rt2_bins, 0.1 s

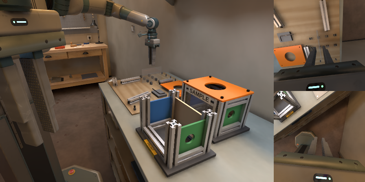R 466 -279 273, 0 0 -100, 0 -100 0, 20. L 418 653 146, 0 0 -100, -67 74 0, 28. Base. Camera 671 -416 422, -30 86 -41, 95 32 -3

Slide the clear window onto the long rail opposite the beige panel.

0 128 128 128 128 128 128 216 128 128 119 128 128 128 199 128 128 128
